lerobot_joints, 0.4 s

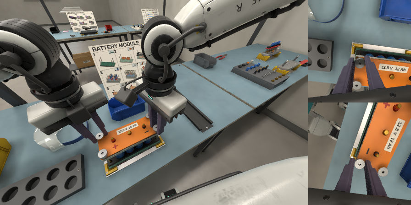R joints 139 24 -120 122 -53 65 144, 325 -84 119, 0 1 -100, 92 40 1, 25. L joints 100 35 -81 120 -76 98 -65, 350 103 118, 1 -1 -100, 47 -88 1, 25. Torso joints 305. Base. Camera 148 -23 426, 67 -20 -71, -28 -96 0
{"right_j1.pos": 139.2, "right_j2.pos": 24.2, "right_j3.pos": -120.2, "right_j4.pos": 122.3, "right_j5.pos": -52.7, "right_j6.pos": 64.9, "right_j7.pos": 144.1, "right_grip.pos": 19, "left_j1.pos": 100.0, "left_j2.pos": 34.5, "left_j3.pos": -81.2, "left_j4.pos": 119.7, "left_j5.pos": -75.9, "left_j6.pos": 97.7, "left_j7.pos": -65.2, "left_grip.pos": 19, "t1.pos": 305.2, "forward.pos": 0.0, "left.pos": 0.0, "turn_left.pos": 0.0}

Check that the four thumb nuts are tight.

{"right_j1.pos": 140.4, "right_j2.pos": 23.5, "right_j3.pos": -120.9, "right_j4.pos": 122.0, "right_j5.pos": -51.5, "right_j6.pos": 64.3, "right_j7.pos": 149.7, "right_grip.pos": 10, "left_j1.pos": 99.4, "left_j2.pos": 34.2, "left_j3.pos": -80.8, "left_j4.pos": 119.6, "left_j5.pos": -75.8, "left_j6.pos": 98.5, "left_j7.pos": -71.4, "left_grip.pos": 10, "t1.pos": 305.3, "forward.pos": -0.2, "left.pos": 0.1, "turn_left.pos": 0.0}
